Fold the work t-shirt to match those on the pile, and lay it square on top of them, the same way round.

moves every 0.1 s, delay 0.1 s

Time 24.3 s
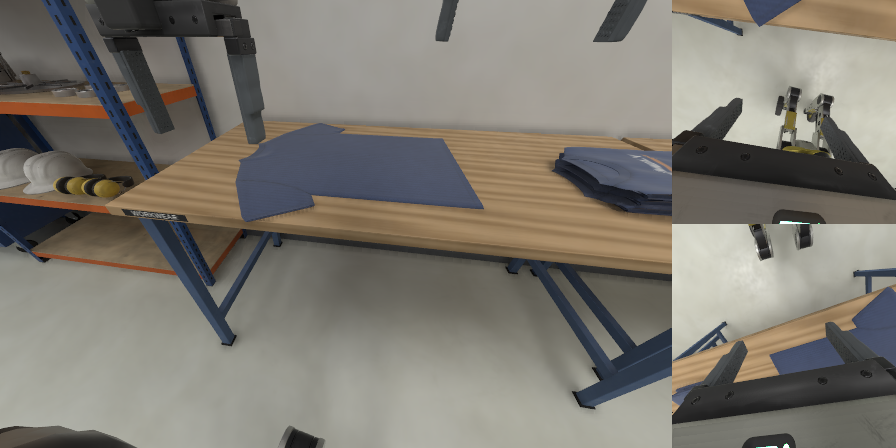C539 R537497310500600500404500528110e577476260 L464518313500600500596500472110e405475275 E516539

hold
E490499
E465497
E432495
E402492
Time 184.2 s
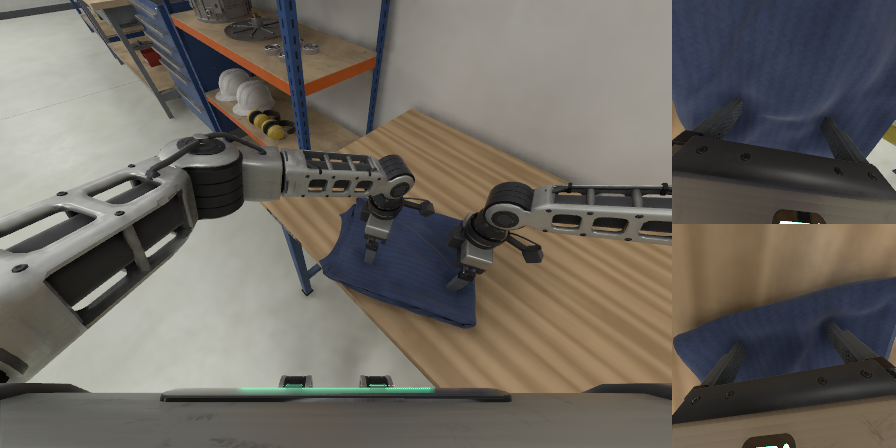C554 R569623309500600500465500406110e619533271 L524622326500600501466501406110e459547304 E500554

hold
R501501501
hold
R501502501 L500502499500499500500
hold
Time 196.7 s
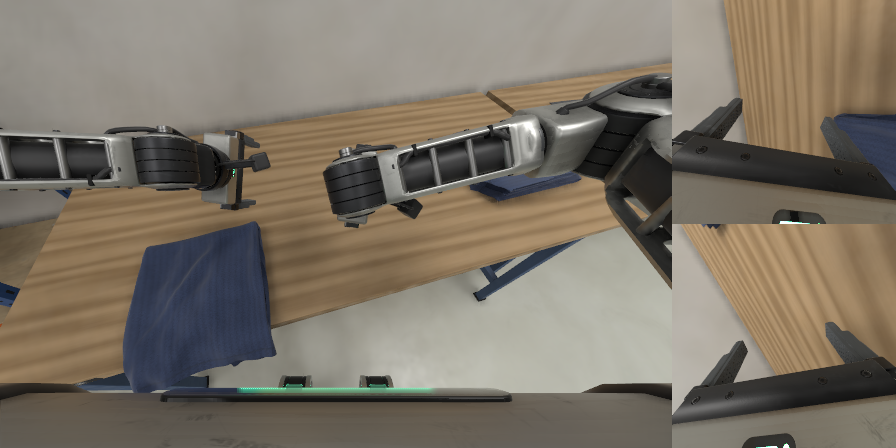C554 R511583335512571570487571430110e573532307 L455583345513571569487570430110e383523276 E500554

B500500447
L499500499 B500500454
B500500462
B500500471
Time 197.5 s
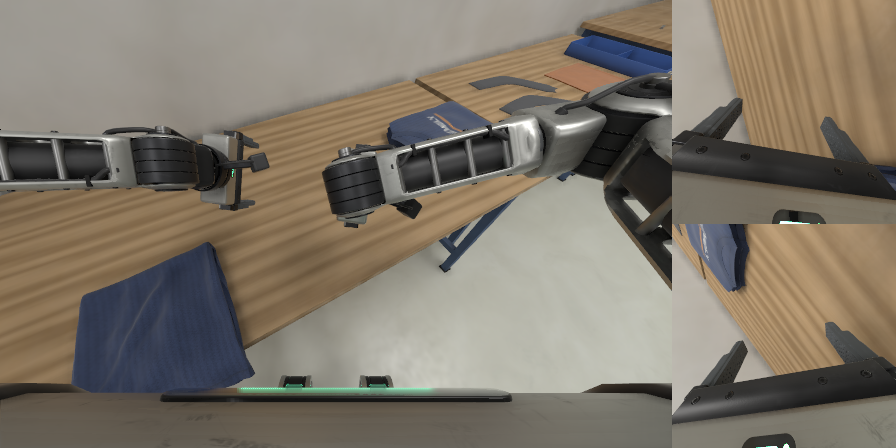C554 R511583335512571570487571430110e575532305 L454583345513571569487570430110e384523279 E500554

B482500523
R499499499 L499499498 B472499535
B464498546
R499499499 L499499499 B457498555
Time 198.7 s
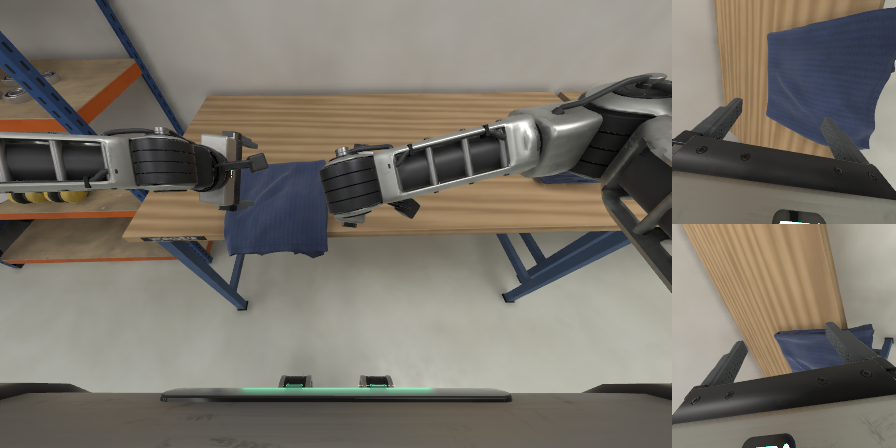C554 R510583335513571570487571431110e577532306 L454583345513571569488571430110e385523285 E500554

B461498551
R501501501 B469499541
B477499530
L501500501 B486500518
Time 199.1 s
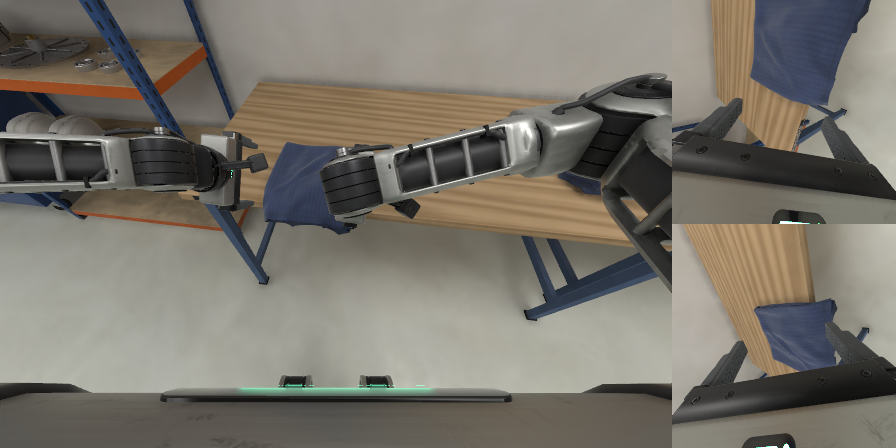C554 R511583335513571570487571431110e575532306 L454583345513571569488571430110e384523281 E500554

R502501501 L502500502
hold
hold
hold
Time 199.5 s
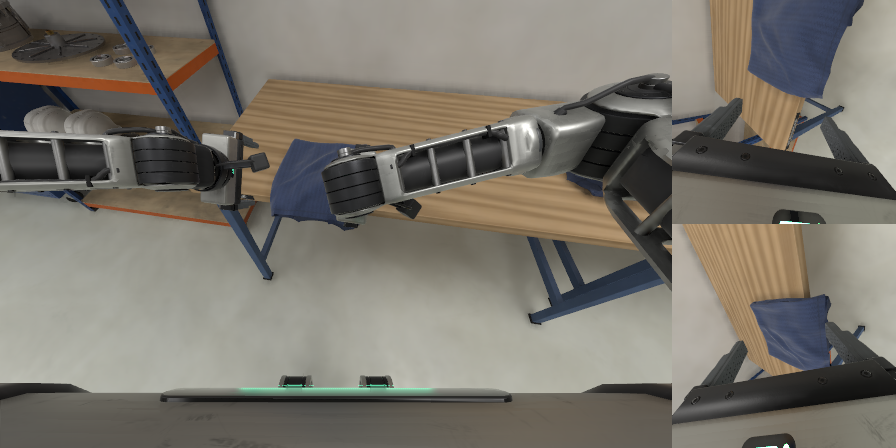C555 R511583335513571570487571430110e575532305 L454583345512571569487570430110e384523279 E500554

hold
hold
hold
R498509497504500499500 L501509497504500499500
R496517494509500498500 L502517493509500499500
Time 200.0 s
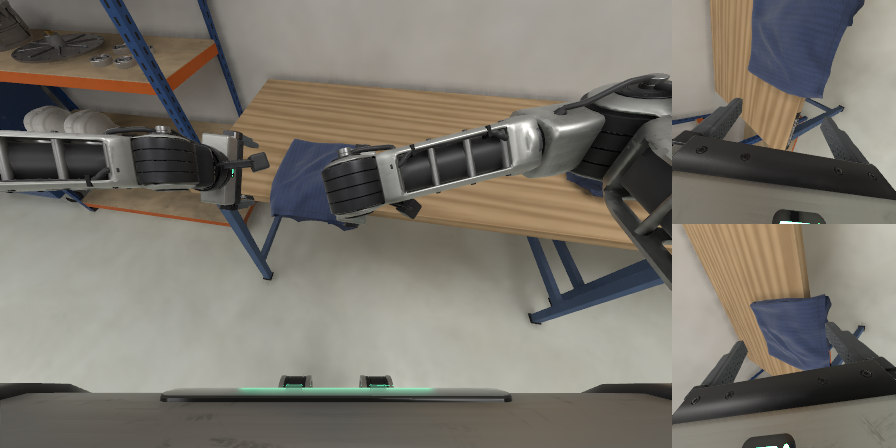C554 R511583335513571570487571430110e575532305 L454583345512571569487570430110e384523279 E500554

R494520492510500498500 L503521491511500498500
R493520491510500498500 L504520492511500498500
R493520491510500498500 L505519491510500498500
R493520492510500499500 L505519490510500498500
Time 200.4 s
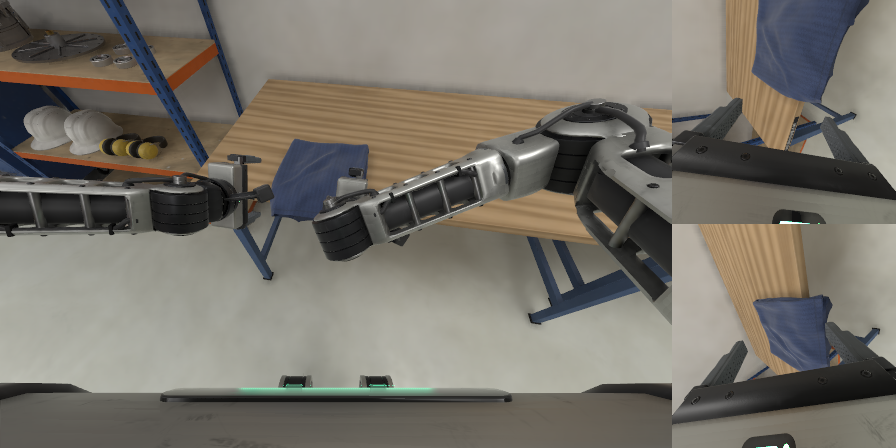C554 R509591332515560579489580441110e568539305 L455591341514560579489580441110e383532278 E500554

R493520492510500499500 L503520491510500498500
R494519492511500498500 L502520492511500498500
R494520492510500498500 L502520491511500499500
R495520493509500498500e480517494 L503518491510500499500e507519500
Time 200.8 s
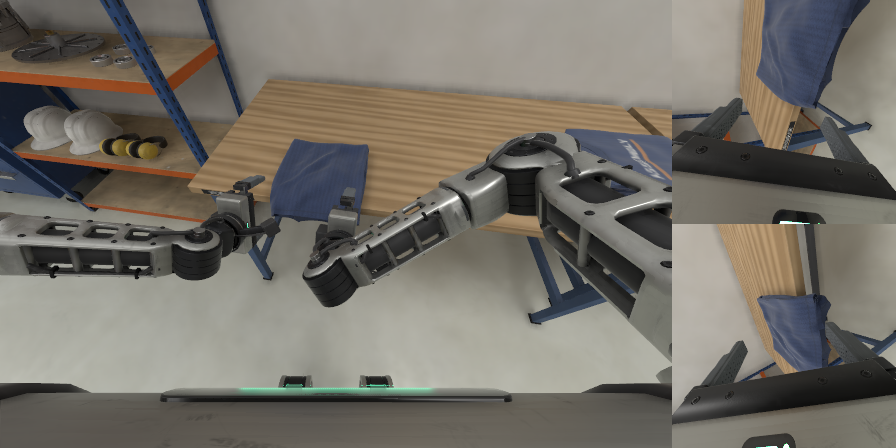C554 R506600328516546587491589455110e559548304 L457600337515546587492589455110e385543276 E500554

R497517497508500498500e484512495 L502515495508500498500
R499513500507500499500 L501513499507501498500
R499514502507499499500 L500514501507500499500
R498516502508499498500 L501517501508500499500
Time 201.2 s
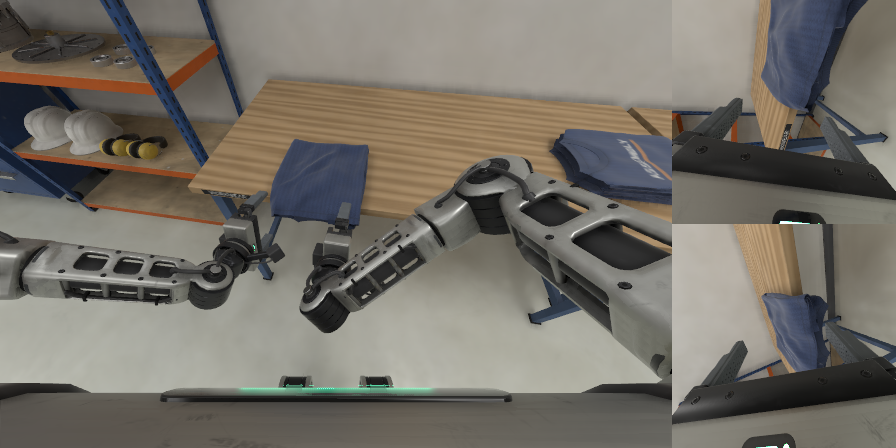C554 R504608327517533593493594467110e552554302 L458607335517534593494594467110e388551276 E500554

R498518503509500498500e491520489 L501519502509500499500
R498520503509500499500e494526485 L502520503510500499500
R499521502509500498500e495527483 L502520503510500498500
R498519502510500498500e495526482 L501519502510500498500
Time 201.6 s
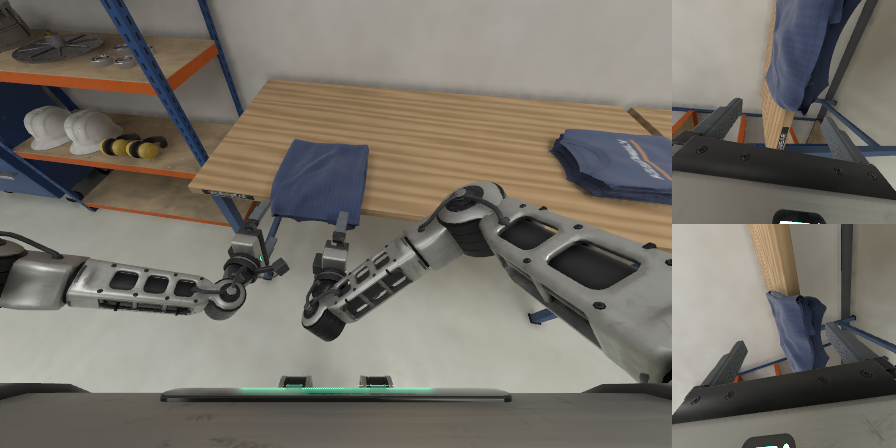C554 R504616328518520596496598480110e549563297 L458615336517520596496598480110e393559276 E500554

R498517502509500499500e496524482 L501517502509500499500
R499515502508500499500e497521482 L501516502508500499500
R499513501507500499500e495517484 L502514502507500498500
R499511500506499499500e495513486 L502511500506500499500
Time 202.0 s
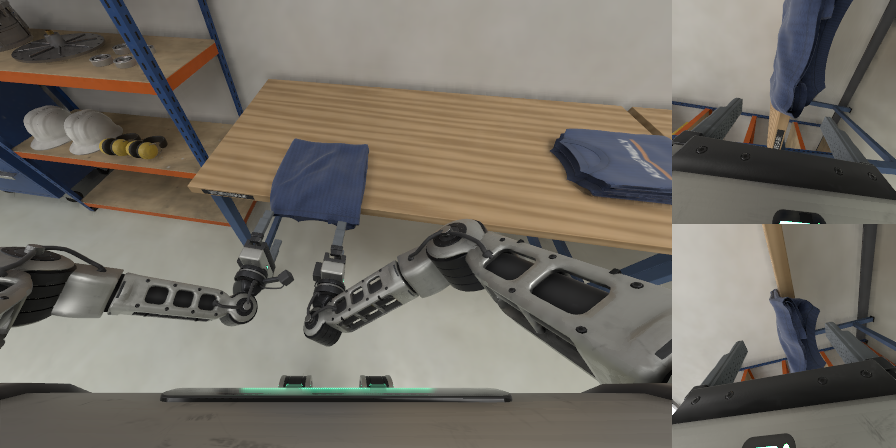C554 R503623329518506598498600494110e546574289 L459623337518506598499600495110e400567276 E500554

R500507500503499499500 L501506499
L500502500
hold
R500500500
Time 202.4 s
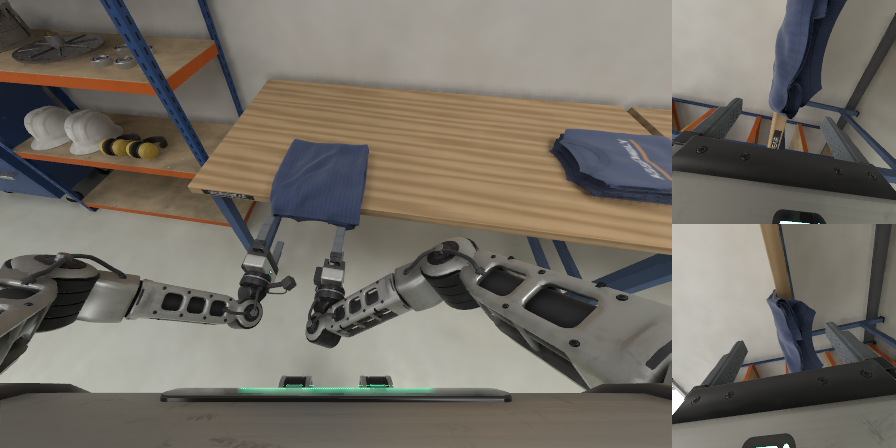C554 R503626329518500598500600500110e545577285 L459626337518500598500600500110e403571276 E500554

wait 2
R500499500e501502502 Le498502501
Re502504505 Le496503502
Re503505506 Le494504501
Re504506506 Le493505501
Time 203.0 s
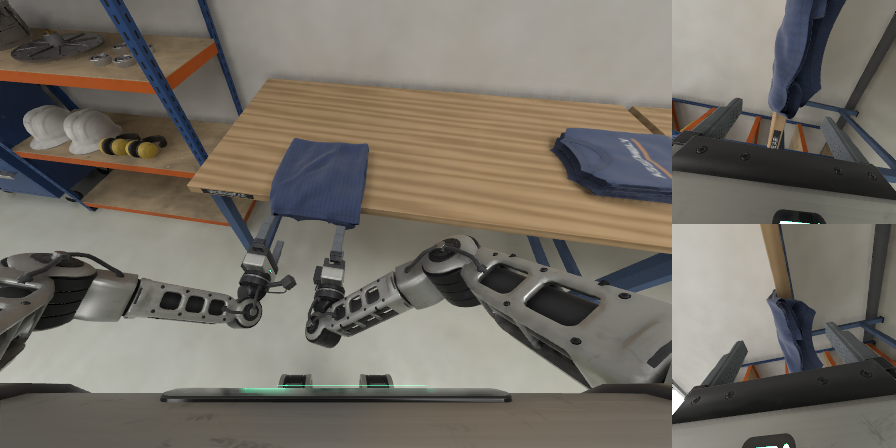C554 R503625329518500598500600500110e546576286 L459625337518500598500600500110e403570276 E500554

Re504507507 Le493506501
Re504508508 L500499500e492507501
Re504508509 Le491508500
Re505510508 Le491509500
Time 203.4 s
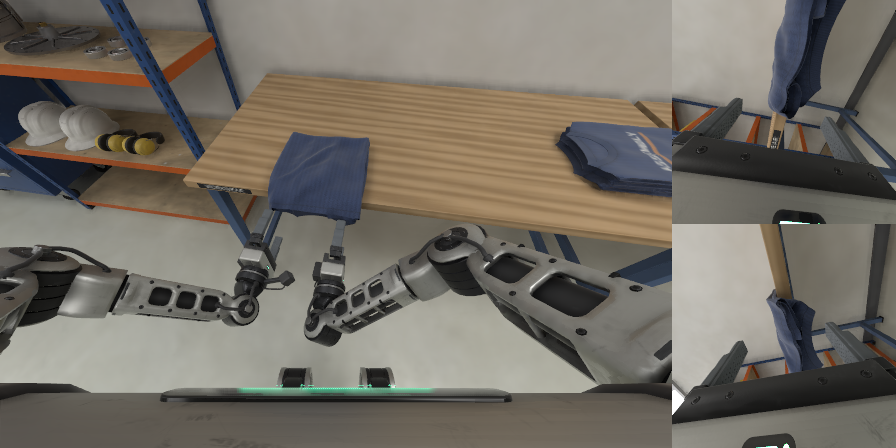C554 R503619329518500598500600500110e548573289 L459619337518501598500600500110e399567277 E500554

Re510516504 Le491509500
Re515522499 Le492510500
Re516524497 Le492510500
Re514524497 Le492510500
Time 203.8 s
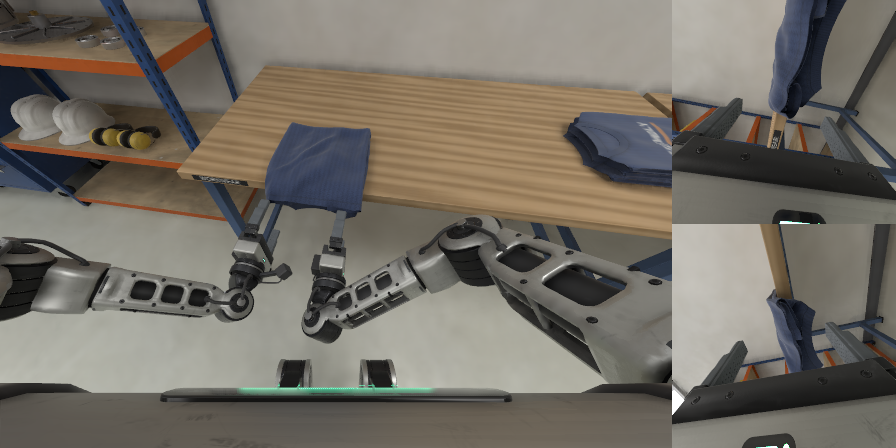C554 R503610329518501598500600499110e552572291 L459610337518501598500600499110e395562277 E500554

Re511523498 Le492511499
Re510522499 Le492511499
Re509521499 Le493511499
Re507520500 Le493511499
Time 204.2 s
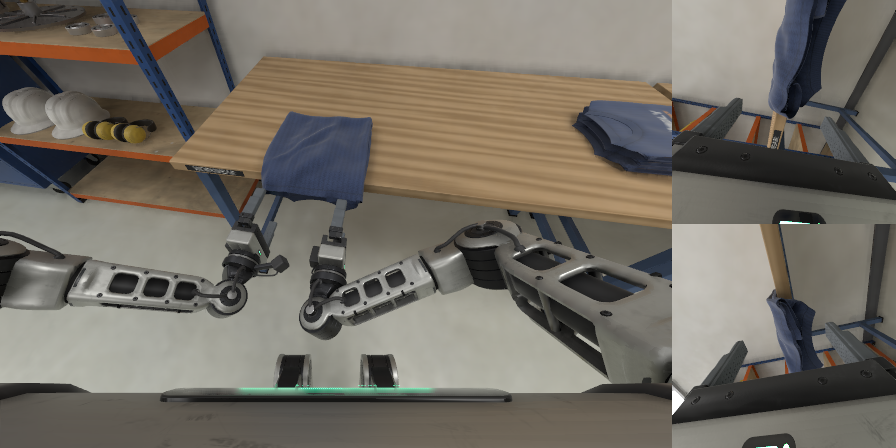C554 R503601329518501598500600499110e558573290 L459601337518501598499600499110e392557276 E500554

Re506519500 L500500500e494510499
Re504516500 Le495509499
Re503513499 L500501500e496507499
R500501500e502511499 Le497506499
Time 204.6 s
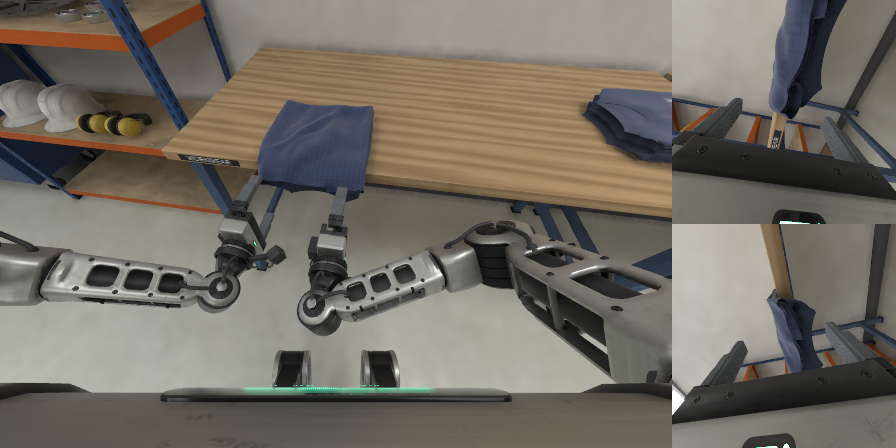C554 R503592329518501598500600499110e561572290 L459592337518501598500600500110e389553276 E500554

Re501508499
hold
hold
hold
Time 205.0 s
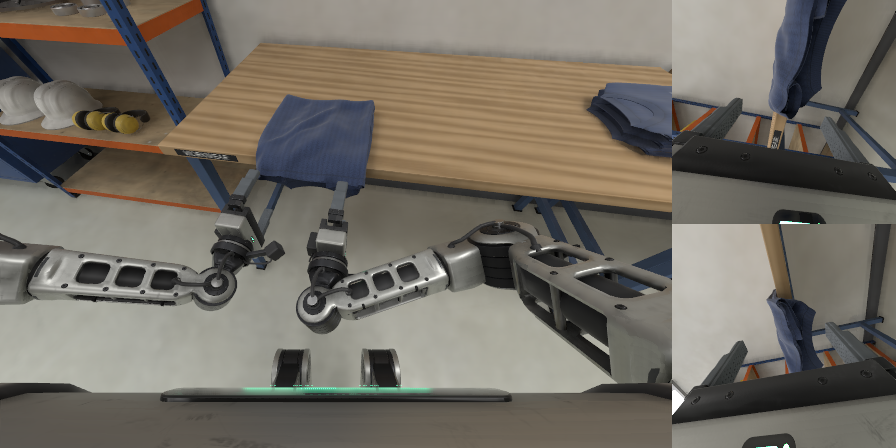C554 R503589329518500598500600500110e562573290 L459589337518500598500600500110e388552275 E500554

R500502501501500500500 L500502500501500499500
R500505502505500499500e501509495 L499505501505500499500
R501508502509500499500e501515489 L499508503509500499500
R503510503510500498500e502515487 L499509504510500498500
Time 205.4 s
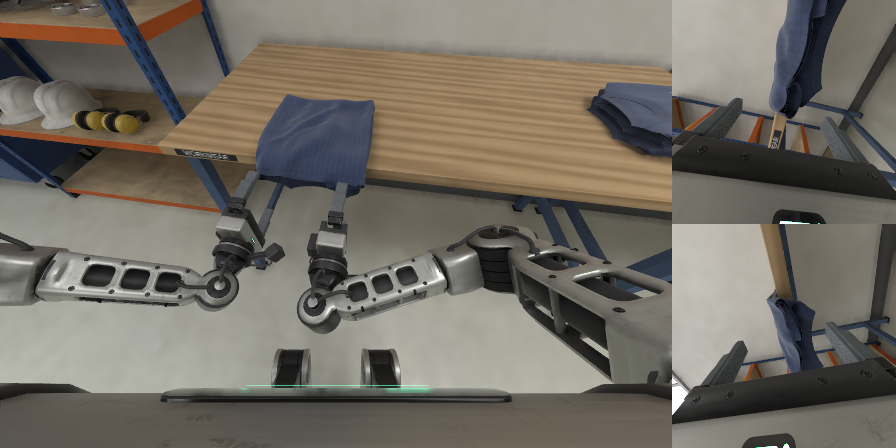C554 R503590329518495598501600505110e561573289 L459590338518495598501600505110e389553276 E500554

R503510503510500498500e501513486 L499509503510500498500
R503511503510500498500e499513486 L499510502510500498500
R502510503511500498500e498512487 L500510502510500498500
R501509503511500498500e496511487 L500509502511500498500
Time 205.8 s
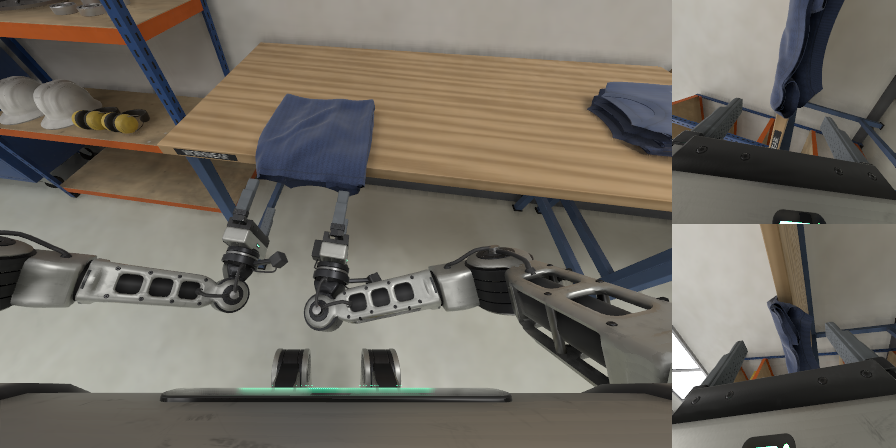C554 R504595331518479596504598521110e562580283 L459594339517479596504598521110e393559277 E500554

R500508503510500498500e495511487 L499509503511500498500
R501508502510500498500e495510487 L499510503510500498500
R502509502510500498500e493510487 L499510502510500498500
R502509501510499498500e491509487 L499509502510500498500
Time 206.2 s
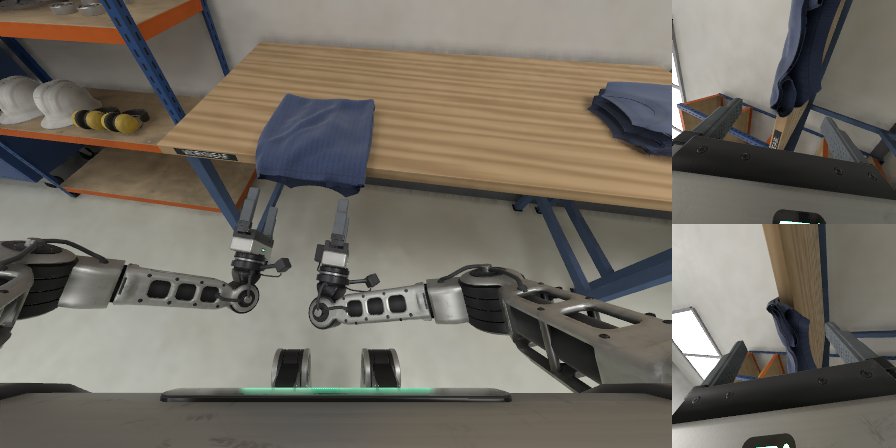C554 R505598332517463591507593537110e559584277 L458598340517463591507593536110e400566278 E500554

R501508501509499498500e491508488 L499508503509499498500
R501503504506500499500e494505492 L501503505505499499500
R501497507e499502497 L502497508502500500500
R502494510e503500499 L501494511
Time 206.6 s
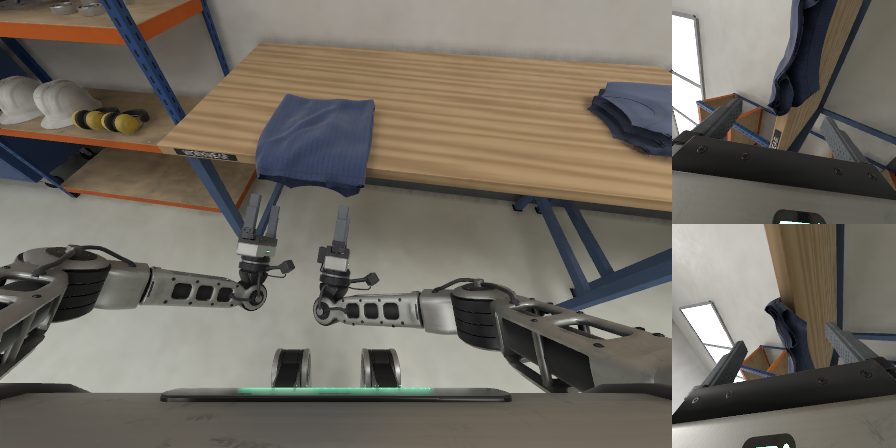C554 R505600333515452586509588547110e556588272 L458600342515453587509588547110e406571279 E500554

R502494513e504499502 L501494513
R502493514 L502493514
R503492515 L503493514
R503492515 L503493515
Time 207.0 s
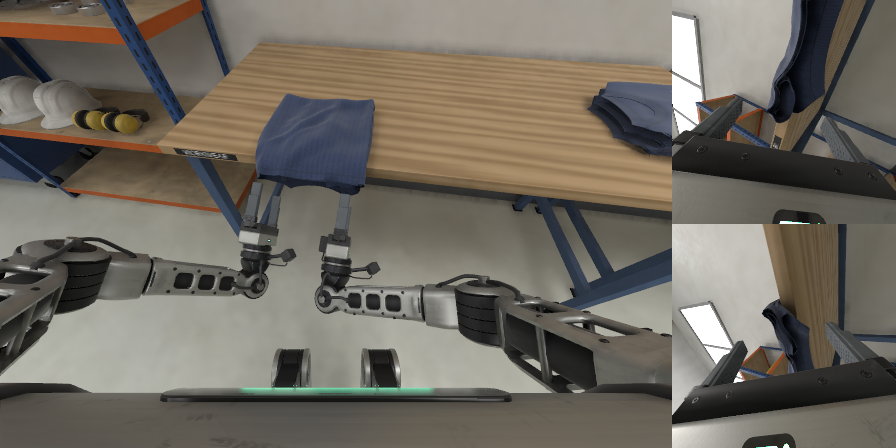C554 R506597339516452587508588547110e557587273 L459597348515452587509588547110e407569281 E500554

R503493514 L502492515
R503495512 L502493512
R503497509 L502495509
R502498505 L501497505
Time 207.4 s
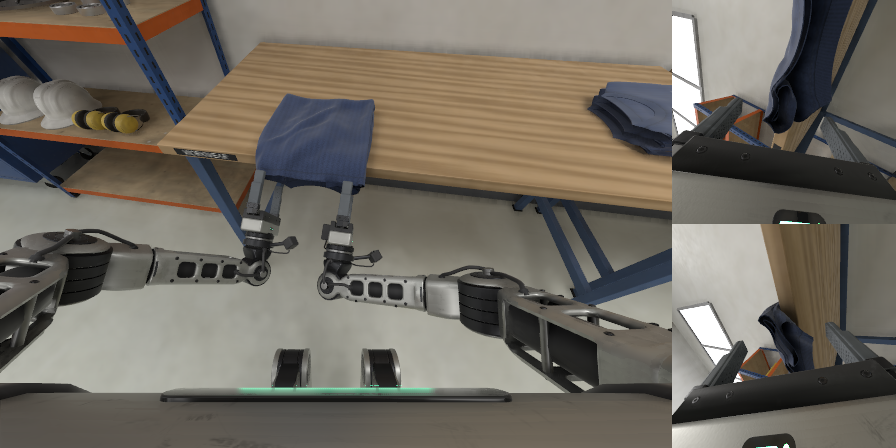C554 R507594345516452587508588547110e558585276 L460594353515452587509588547110e408568283 E500554

R501499502
L500500500
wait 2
R499497503 L501499501499500500500
R499494506499500501492 L502498503499500500492
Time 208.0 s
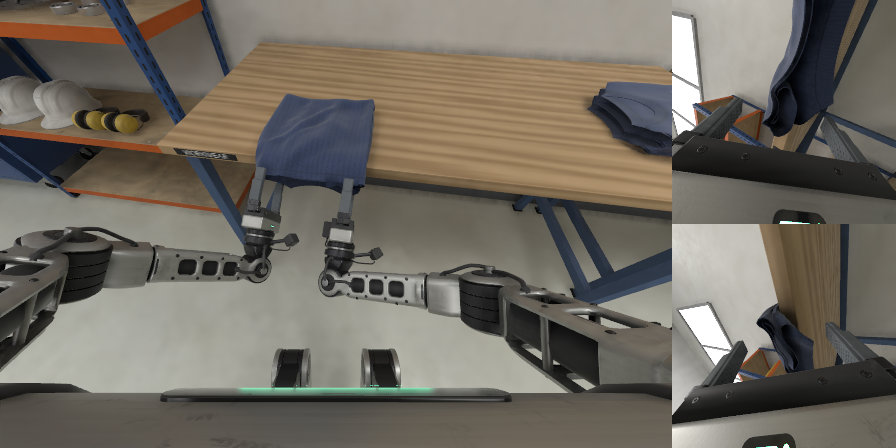C554 R508594346516453587509588547110e558585277 L460594354515452587509588547110e408567283 E500554

R499493506 L502495504
R500493505500500500487 L501493504500500501481
R501493505 L501493505
R502493505500500500487 L501493505500500500487
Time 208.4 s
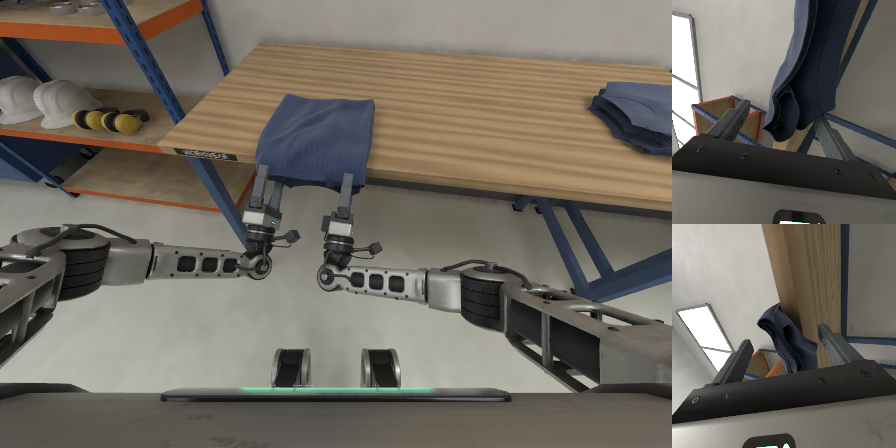C554 R507591348516453587508588546090e559584278 L461592356516453587508588546090e407566284 E500554

R502493505499500500500 L500493505499500500500
R501492505498500500488 L499493505498500500488
R500493504498500500500 L500493504498500500500
R500494503498500501489 L501493503498500500489
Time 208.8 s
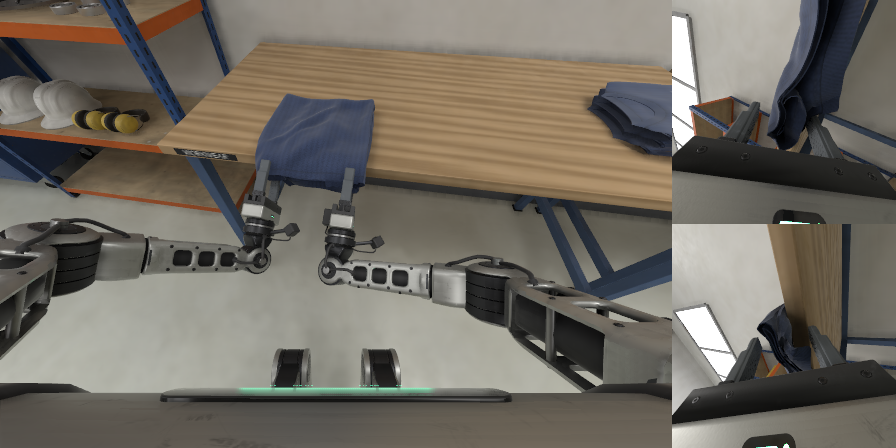C554 R508588350516455588508589545065e561583279 L461589358516455588508589545065e406564285 E500554

R500495503498500501500 L501494503498500501500
R500495504497500500490 L500495503497500501490e496492503
R501496504497500500500 L500496502497500500500
R501497503496500501490 L501497502496500500491
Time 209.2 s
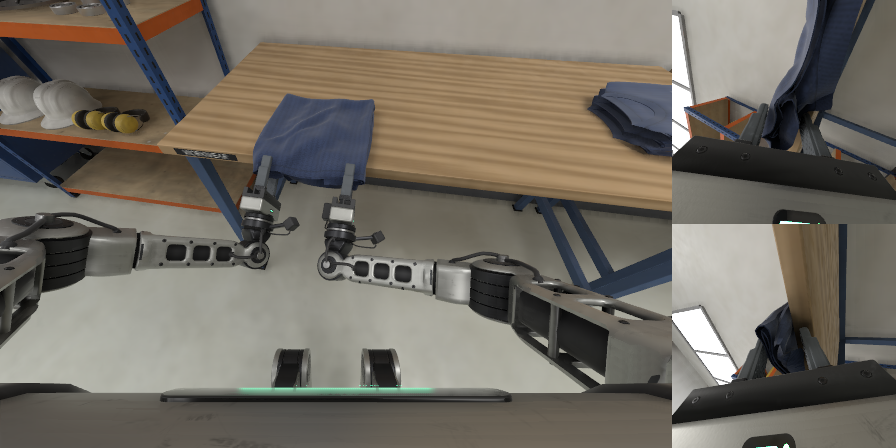C554 R508585352516458589507591541044e562582280 L462586359516458589507591541044e404561285 E500554

R501498503496500501491 L500499503495500501500
R501499502496500501490 L500499503496500501490
R501500502496500501490 L500500502497500501490
R500501502497500500494 L500501502497500500494
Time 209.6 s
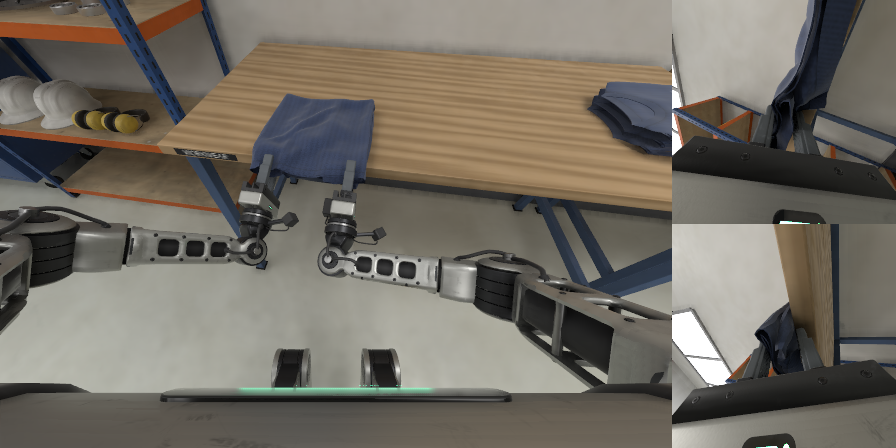C554 R509584353517464592506593536025e564581280 L462585361516464592506593535025e403559286 E500554

R500502502498500500500 L500503503498500500500
R500502501498500500500 L501502502498500501500
hold
L500500500
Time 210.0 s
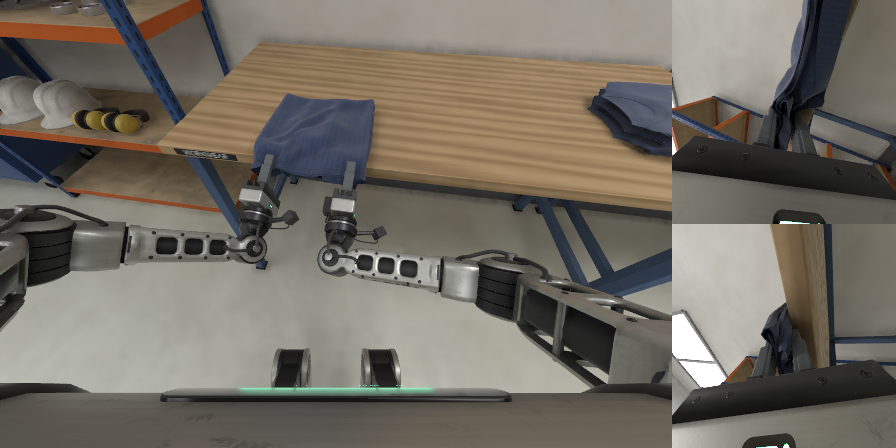C554 R509585354517467593506595532019e564581280 L462586361517468593506595532020e402559286 E500554

hold
L500501500500500500504
hold
L500500500500500500496
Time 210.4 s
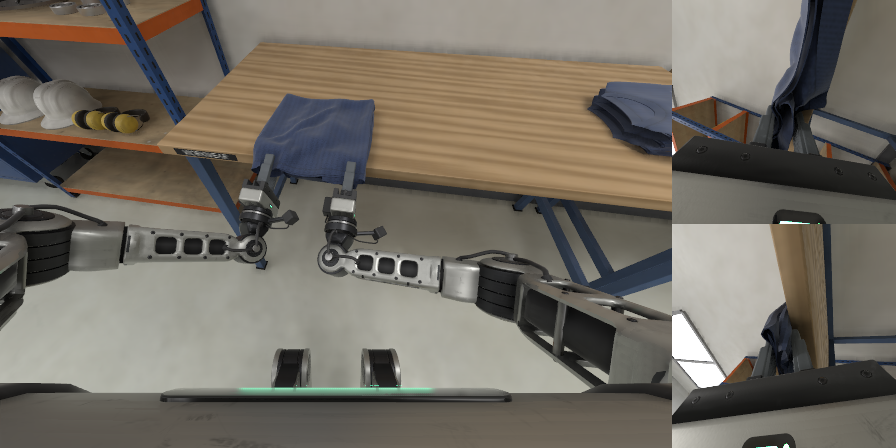C554 R509585354517468593506595532019e564581280 L462586361517468593505595532024e402559286 E500554

hold
hold
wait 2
R500500500500500500492 L500500500500500500491
hold
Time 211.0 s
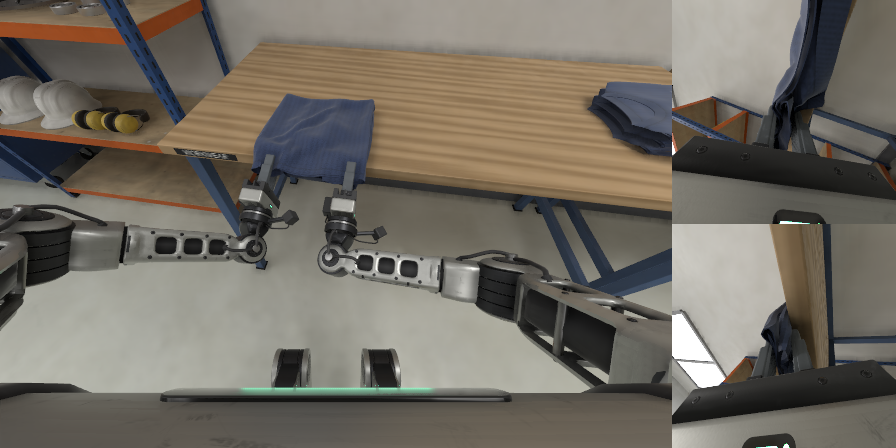C554 R509585354517468593506595532019e564581280 L462586361517468593505595532020e402559286 E500554

hold
hold
R500500500500500500496 L500500500500500500496
hold
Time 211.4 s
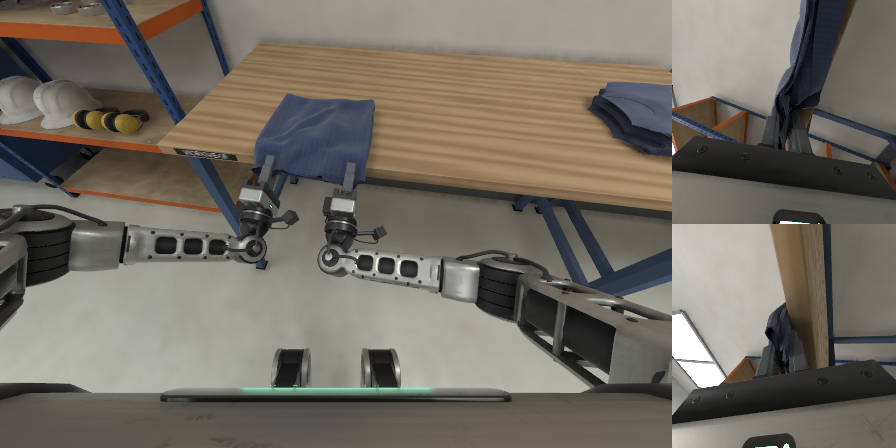C554 R509585354517468593506595532010e564581280 L462586361517468593505595532011e402559286 E500554

R500500500500500501495 L500500500500500500495
R500500500500500501495 L500500500500500500495
R500500500500500500500 L500500500500500500495
L500500500500500500495
L500500500500500500495
hold
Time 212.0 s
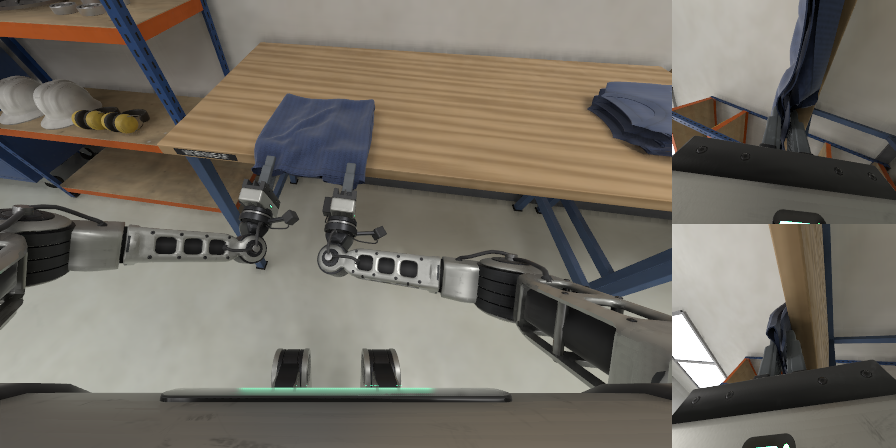C554 R509585354517468593506595532008e564582280 L462586361517468593506595531010e402559286 E500554

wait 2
R500495501498500500500 L500495500499500500500
R500490501496500501500e506495505 L501490500498500501500
R501486501495500501500 L500487500496500501500
R501485501494500501500 L499485501494500501500
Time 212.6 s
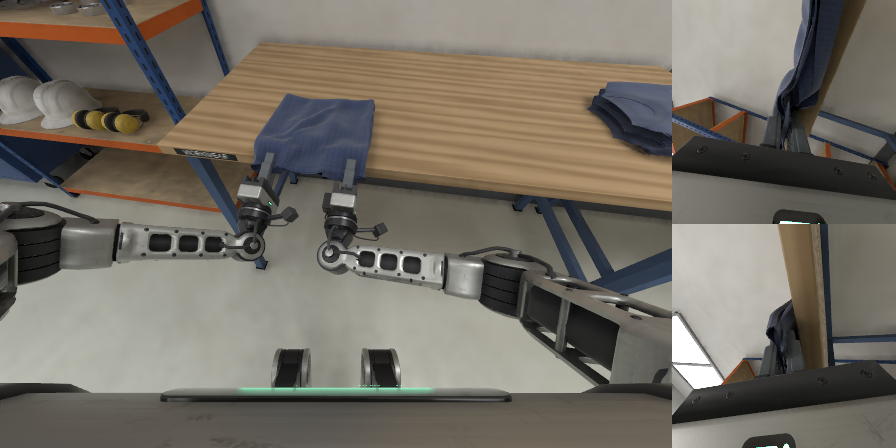C554 R509582354517471594505596528008e565580281 L462583361517471594505596529010e401557285 E500554

R501482502492500501500 L500481502492500502500
R501479503491500501500 L501479503491500502500e488479500
R501477504491500502500 L501477504491500502500e488477500
R500476505490500502500 L500475506490500502500e489476500
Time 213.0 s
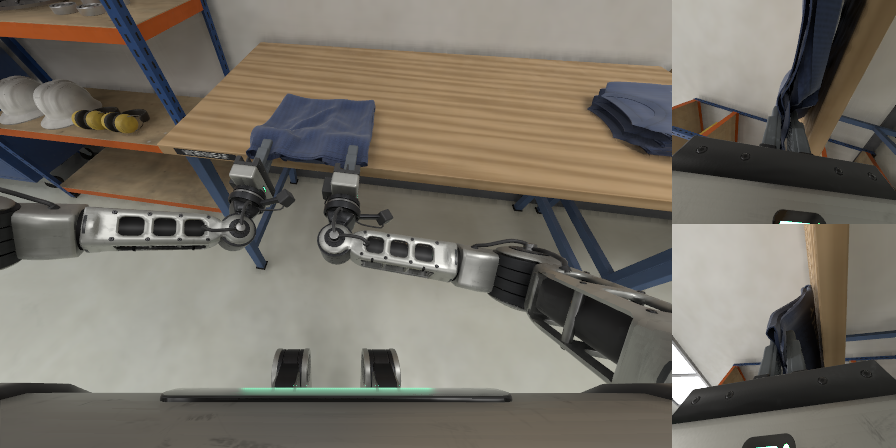C554 R509574355517484597503599516008e569578283 L462575362517483597503599517010e395550285 E500554

R500474507489500502500 L500474509489500502500
R501473509488500502500 L501472510488500502500
R501472511488500503500 L502472511488500502500
R501472512488500503500 L503472511488500502500
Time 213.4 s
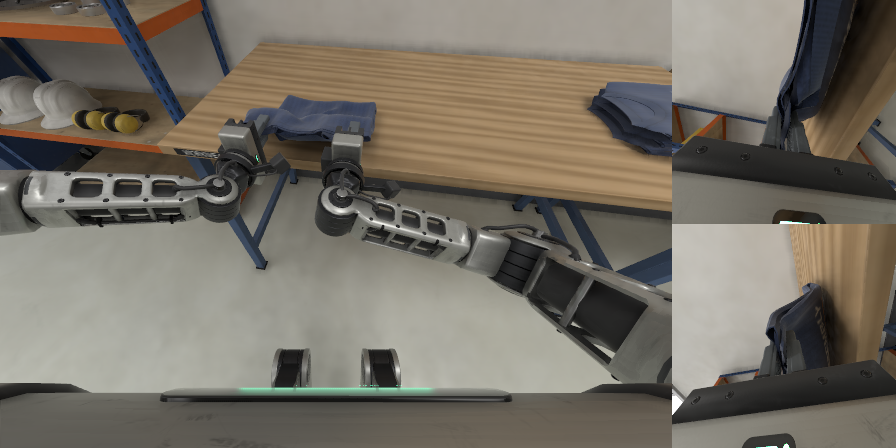C554 R509562359518501598500600499008e569574287 L462563366518500598500600500010e391539285 E500554

R501472513487500502500 L503472512487500502500
R502472514487500502500e491480517 L502472512486500503500e502466506
R502473514487500503500e495487511 L502473514486500503500e505464506
R503474515487500502500e489479516 L503474515487500502500e508466506
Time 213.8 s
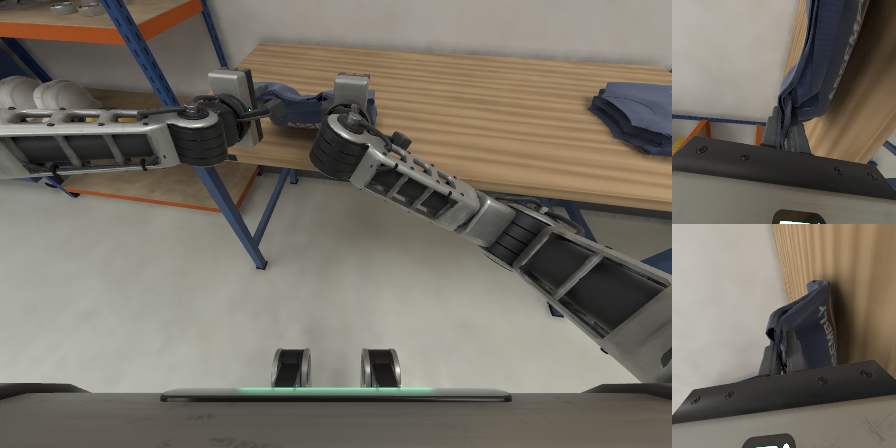C554 R510550365517521596496598480008e565567293 L464550372517520596496598481010e391527287 E500554

R503476517487500502500e489475517 L503476516487500502500
R504478519488500502500e489475515 L503477518486500502500
R505480519488500502500 L504478518487500502500
R506481519488500502500 L504481517488500502500
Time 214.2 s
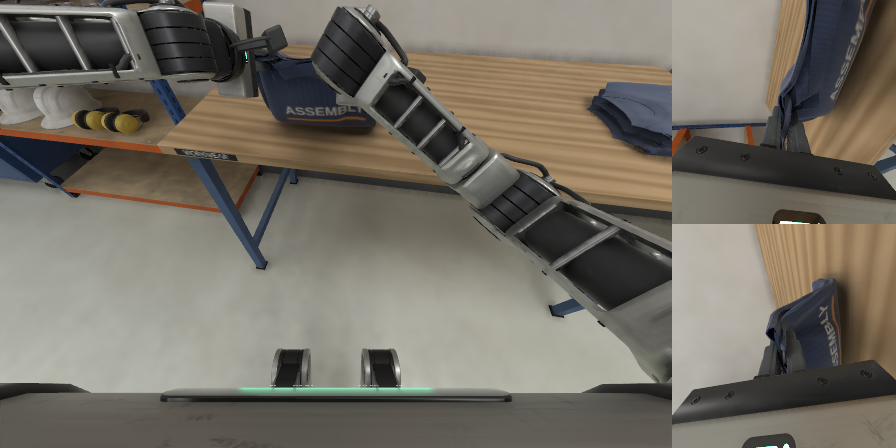C554 R512540373516540590493592461008e560558300 L465539379516539591493592462009e395512290 E500554

R504482520489500503500 L503483517488500502500
R503484520490500502500 L503485518489500502500
R503486518490500502500 L503486518490500502500
R503487516491500502500 L503487517491500502500
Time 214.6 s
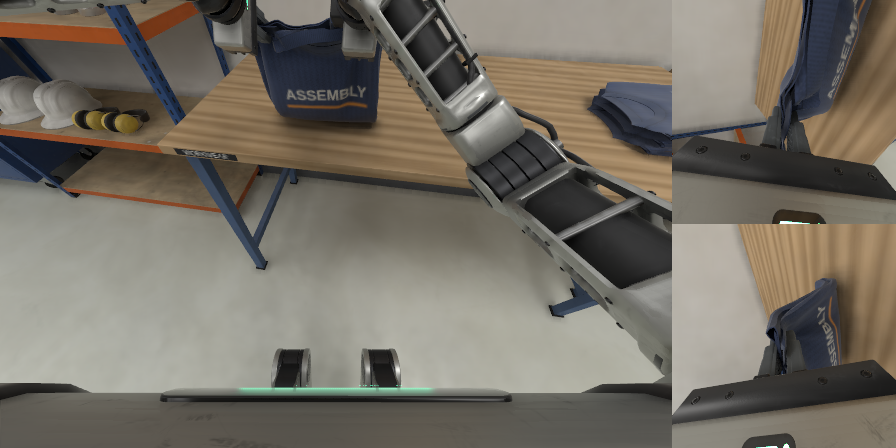C554 R513532382515555582490583446008e555546305 L467532387515554583490584447009e404503293 E500554

R502489515492500501500 L503489516492500501500
R502491514494500501500 L503491515493499501500
R502493511495500501500 L502493513494499501500
R503494509496500501500 L502494510495500501500
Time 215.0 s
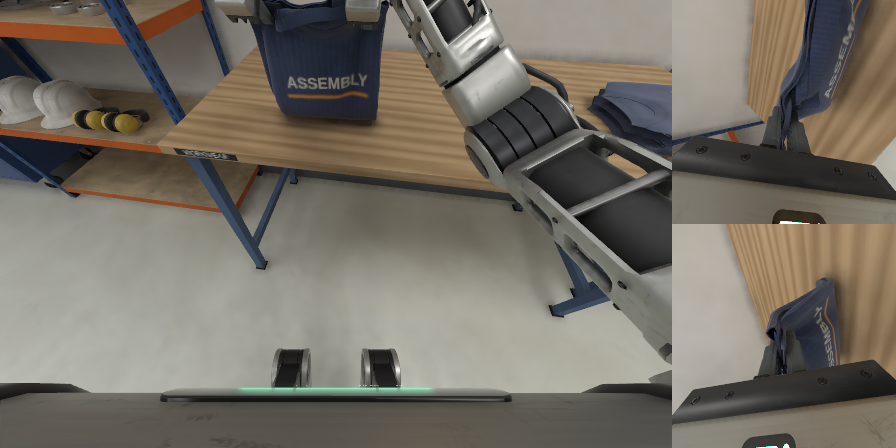C554 R514528388513565575489576436008e550536307 L468527395513564576489577437009e413500298 E500554

R502496505 L501497505
R501499501499500500500 L500499501
hold
hold
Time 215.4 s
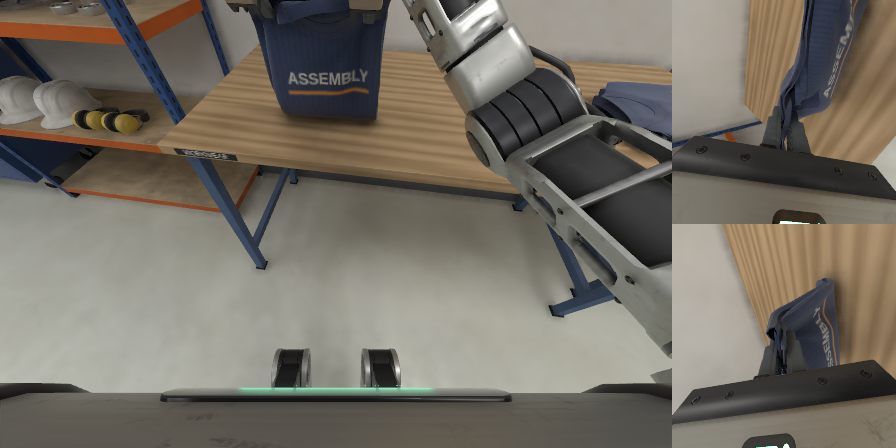C554 R515527390513567573488574434008e549532308 L468526396513566574488575435009e418499300 E500554

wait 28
R500499500
R500496500e500496500 L500496500e501495500
R500490500e500490500 L500490500e501489500
R500484499e500484500 L500484500e500484500
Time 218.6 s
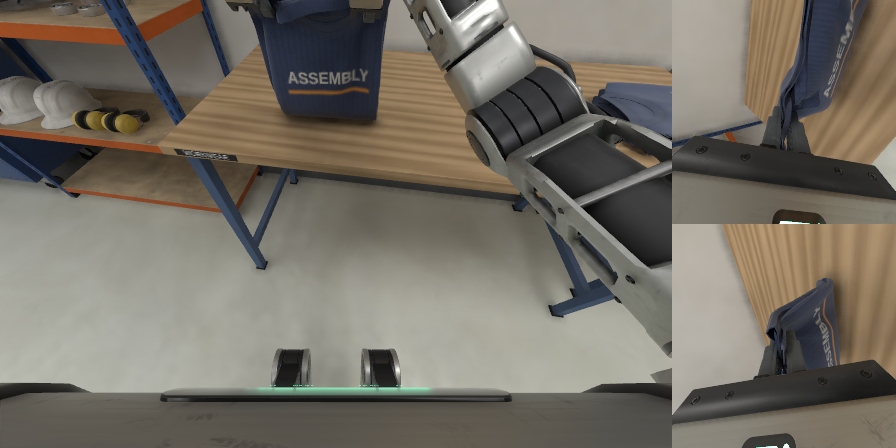C554 R515527390513567573488574434008e549532307 L468526397513566574488575435009e417500299 E500554

R500479499e499480500 L500480500e500480500
R500475500e499476500 L500475500e501477500
R500474500e499474500 L500473499e501476500
R500475500e500476500 L500475499e500477500
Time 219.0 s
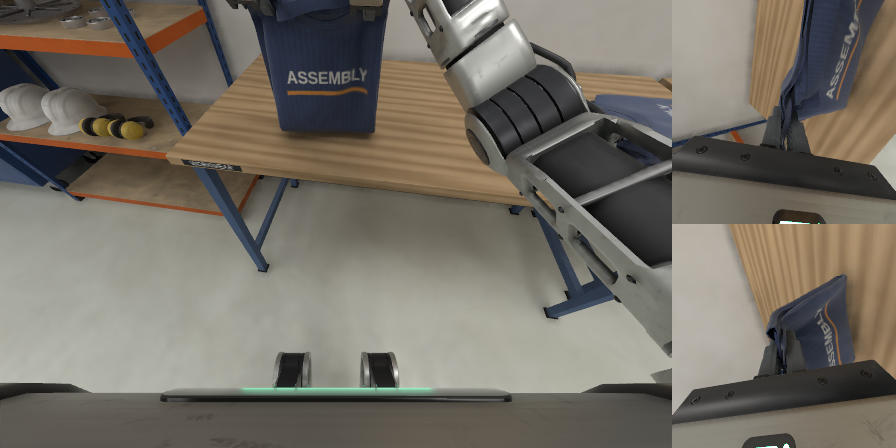C554 R515526390513567573488574434008e548533308 L468525397513566574488575435009e418500299 E500554

R500477500e500477500 L500477500e500478500
R500478500e500478500 L500479500e500478500
R500478500e500478500 L500479500e500478500
R500478500e500478500 L500478500e500478500
